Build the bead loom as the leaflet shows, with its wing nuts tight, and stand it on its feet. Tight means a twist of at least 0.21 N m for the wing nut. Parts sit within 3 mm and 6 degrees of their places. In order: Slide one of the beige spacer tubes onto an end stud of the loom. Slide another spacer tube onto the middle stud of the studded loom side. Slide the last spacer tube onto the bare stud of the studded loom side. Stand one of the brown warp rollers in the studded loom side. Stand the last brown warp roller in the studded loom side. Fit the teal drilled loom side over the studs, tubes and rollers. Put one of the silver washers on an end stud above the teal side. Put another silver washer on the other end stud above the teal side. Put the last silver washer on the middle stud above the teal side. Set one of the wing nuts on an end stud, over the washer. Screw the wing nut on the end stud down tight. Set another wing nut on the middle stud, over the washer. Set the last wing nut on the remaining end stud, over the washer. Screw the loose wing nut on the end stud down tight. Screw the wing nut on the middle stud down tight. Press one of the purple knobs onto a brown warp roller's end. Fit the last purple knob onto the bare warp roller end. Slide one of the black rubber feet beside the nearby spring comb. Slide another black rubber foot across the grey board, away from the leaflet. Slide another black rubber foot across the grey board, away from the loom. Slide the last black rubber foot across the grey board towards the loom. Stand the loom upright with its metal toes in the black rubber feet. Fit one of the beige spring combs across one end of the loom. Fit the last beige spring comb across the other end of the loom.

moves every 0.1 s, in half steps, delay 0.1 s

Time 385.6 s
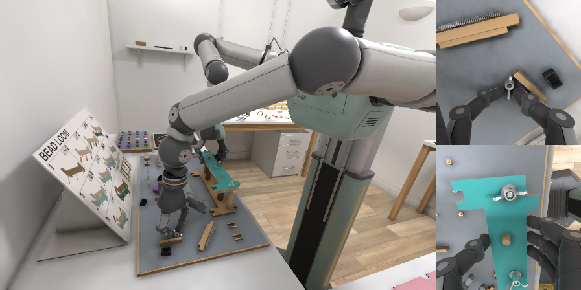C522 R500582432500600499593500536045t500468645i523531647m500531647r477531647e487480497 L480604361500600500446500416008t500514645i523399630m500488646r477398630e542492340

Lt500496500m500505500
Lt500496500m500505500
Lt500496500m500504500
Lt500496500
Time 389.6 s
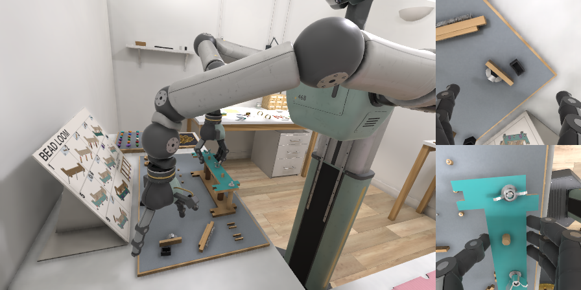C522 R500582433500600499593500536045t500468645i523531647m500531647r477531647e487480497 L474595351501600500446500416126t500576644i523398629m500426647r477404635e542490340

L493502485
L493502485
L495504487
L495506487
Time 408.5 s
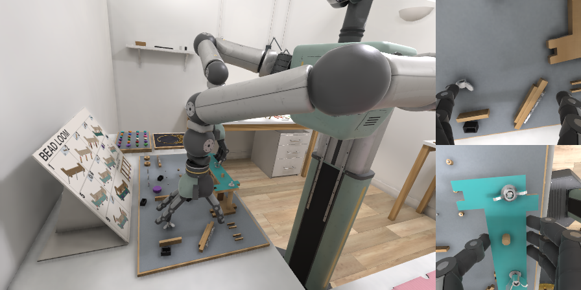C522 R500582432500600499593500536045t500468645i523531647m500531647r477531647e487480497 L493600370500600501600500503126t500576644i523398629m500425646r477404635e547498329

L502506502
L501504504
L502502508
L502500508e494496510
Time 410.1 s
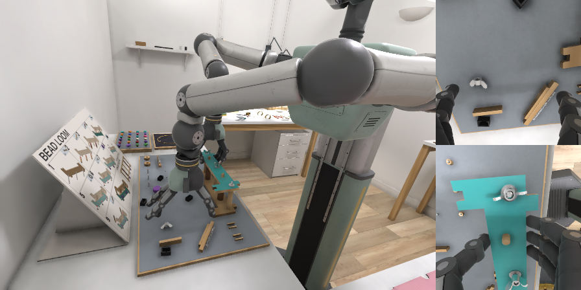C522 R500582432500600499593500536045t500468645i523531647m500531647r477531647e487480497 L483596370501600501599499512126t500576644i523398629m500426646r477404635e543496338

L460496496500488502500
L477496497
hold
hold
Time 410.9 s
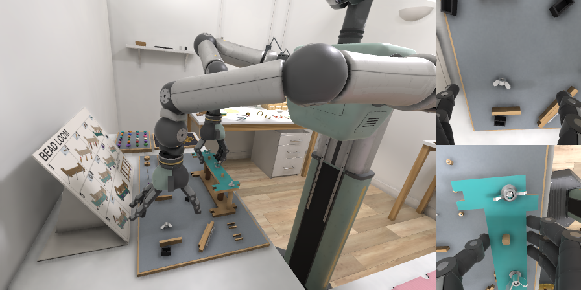C522 R500582432500600499593500536045t500468645i523531647m500531647r477531647e487480497 L476595369500600501598500518126t500573646i523400631m500427647r477405636e540497342

Lt500410496i500579523m500552508r500576519
Lt500409478i500571511m500547503
Lt500435475m500531499
Lt500464480m500515499
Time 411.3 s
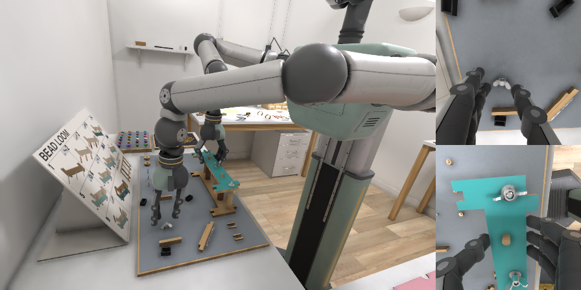C522 R500582432500600499593500536045t500468645i523531647m500531647r477531647e487480497 L476595369500600501598500518000t500488647i523477657m500477657r477475657e540497342

Lt500486491i500509498m500516497r500506499
Lt500496497i500513490m500525490r500510492
Lt500509502i500506476m500527473r500510476
Lt500519504i500497460m500524457r500505459
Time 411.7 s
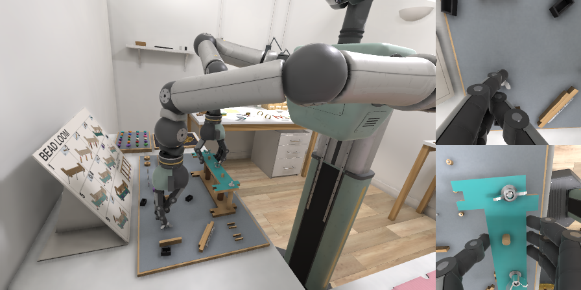C522 R500582432500600499593500536045t500468645i523531647m500531647r477531647e487480497 L476595369500600501598500518000t500477642i523494654m500470657r477487655e540497342

Lt500520504i500490466m500516455r500497463
Lt500516503m500516465r500493478
Lt500506499m500500486r500494493
Lt500504499i500496497m500498496r500496497
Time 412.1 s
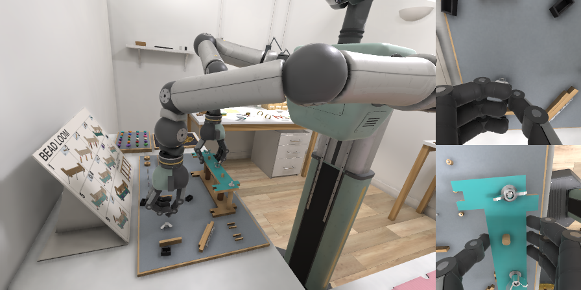C522 R500582432500600499593500536045t500468645i523531647m500531647r477531647e487480497 L476595369500600501598500518000t500498648i523492612m500491610r477492612e540497342

Li500498496r500498496
Lt500507502i500497502m500498503r500497502
Lt500523507i500483523m500490521r500483523
Lt500548507i500448535m500467537r500448535
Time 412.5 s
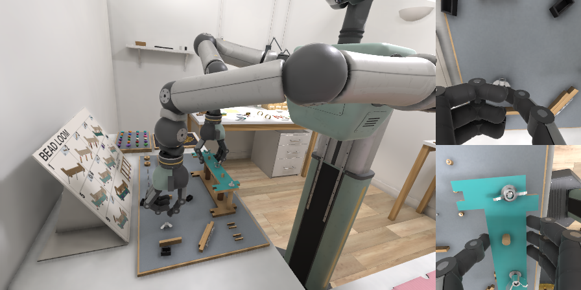C522 R500582432500600499593500536045t500468645i523531647m500531647r477531647e487480497 L476595369500600501598500518000t500502646i523488612m500488610r477488612e540497342

Lt500562501i500424522m500450534r500424522
Lt500558494i500430500m500448517r500430500
Lt500539491i500456486r500456486
Li500481488m500484498r500480487
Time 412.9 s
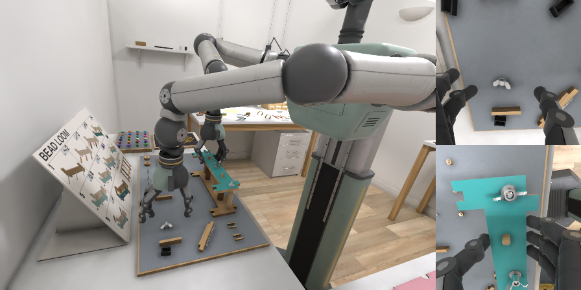C522 R500582432500600499593500536045t500468645i523531647m500531647r477531647e487480497 L476595369500600501598500518109t500562650i523411639m500435648r477411639e540497342

Li500491493r500491493
hold
L502500500500508500500t500498499m500503499
L502500500500524500500t500494500m500507500
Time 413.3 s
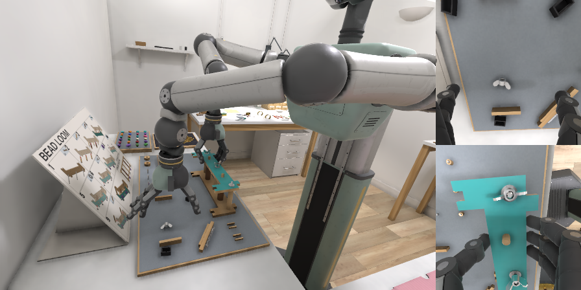C522 R500582432500600499593500536045t500468645i523531647m500531647r477531647e487480497 L476595369500600501598500518126t500574645i523398630m500426647r477398629e540497343

L502498498498544500500t500491500m500510500e497486513
L500498498498566500500t500490500m500510500e493480516
L500498498498576500500t500490500m500511500e495480515
L502498498498578500500t500492500m500511500e496482511
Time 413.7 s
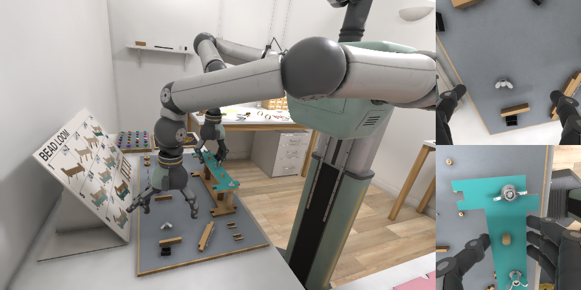C522 R500582432500600499593500536045t500468645i523531647m500531647r477531647e487479497 L475595369500600500599500486112t500566645i523397629m500437647r477398629e540494344

L501498496497580503500t500494500m500511500e500480508
Re500500498 L501498496497580503500t500494500m500511500e499478506
L503502497497582503500t500494499m500511497
L499498496497580505500t500493499m500511493
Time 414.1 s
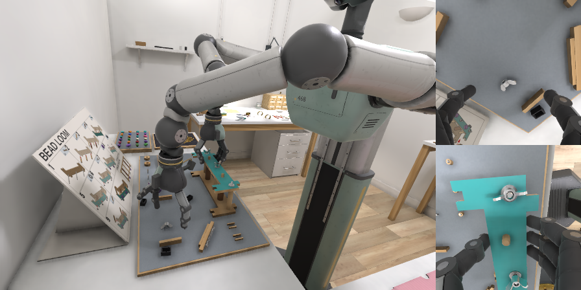C522 R500582433500600499593500536045t500468645i523531647m500531647r477531647e487480498 L475596369499600498574499433090t500558646i523397629m500450647r477398629e540490345

L503504495497580505500t500492499m500511489
L501502496497580507500t500491499m500510487e507492484
L503502495500580508500t500491496m500510490e509498476
L503502495500578508500t500490493m500504495e511502473
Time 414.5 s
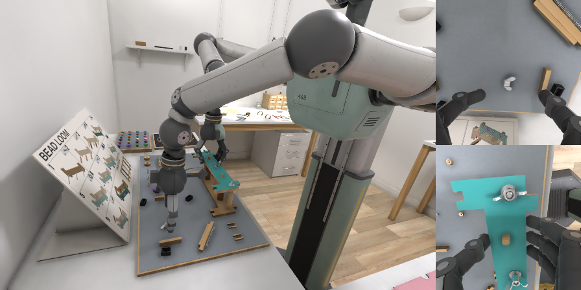C522 R500582432500600499593500536045t500468645i523531647m500531647r477531647e487479497 L475596368493600498522499403067t500550645i523397629m500465636r477398629e541486343

L501502494500580508500t500491490m500503498e511502475
L501504494502580510500t500490487e512506473
L501506496504580509500t500491490e512508473
L501508496506580509500t500496500i500501501m500504499r500501501e511516473
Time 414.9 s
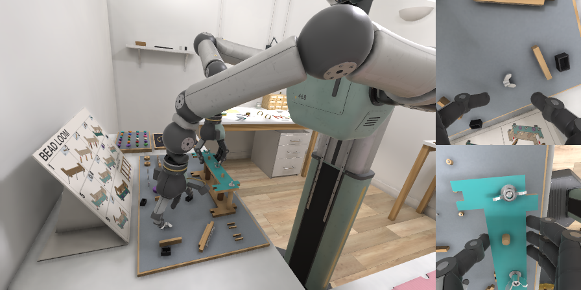C522 R500582432500600499593500536045t500468645i523531647m500531647r477531647e487480497 L474597367487599505457499410047t500535633i523397629m500470631r477398629e544486336

L499506496508580508500t500505504i500500499m500501500r500499500e509522476
L501508494510580508500t500502500e507522484
L503512493510572508500t500498496e504522491
L501510496512560508500t500499498i500498498m500501500e501524494
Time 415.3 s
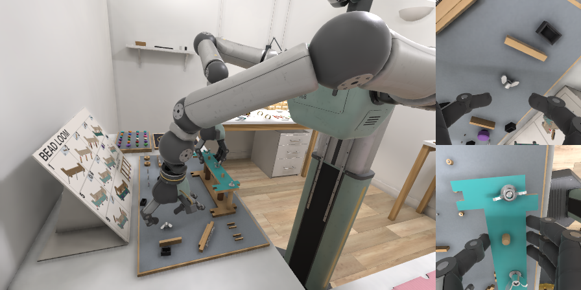C522 R500582432500600499593500536045t500468645i523531647m500531647r477531647e487479497 L474599367488598517417500444046t500535633i523399631m500472630r477397629e546489332

L499510496513546505500t500498499i500499499m500504498r500502501e498528498
L501514496513534505500t500498499i500496497m500499500r500499499e498526500
L503512497511520504500t500499499m500501500r500499499
L502502498t500498499i500499499m500503500r500499499
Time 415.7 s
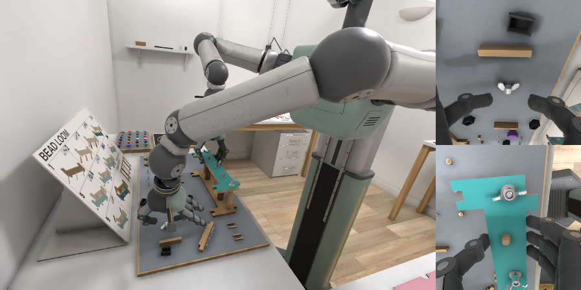C522 R500582432500600499593500537045t500468645i523531647m500530647r477531647e487479497 L474602366492595530402499478041t500533630i523401633m500474629r477401632e546493331

L504500499502502500500t500496499i500504504m500504499r500503503
Lt500499500i500499499m500497501r500496496
Lr500496496
L502502500i500496496
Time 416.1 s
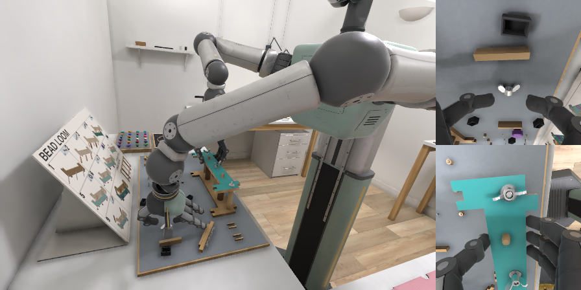C522 R500582432500600499593500536045t500468645i523531647m500531647r477531647e487479497 L474602366493594533402499481037t500530629i523401632m500475630r477402633e546494330

L502508502500504500500m500498500r500498498
L504512501500506500500
L504516499i500496496e499524506
L504516499e498528502
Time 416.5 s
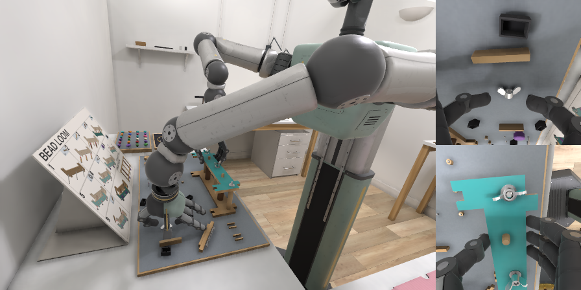C522 R500582432500600499593500536045t500468645i523531647m500531647r477531647e487479497 L474604366494594533401499484042t500531629i523401632m500471631r477398629e546497331

L504514499i500496497
L502512500
L504512499
Rt500505499i500497499 L504506499
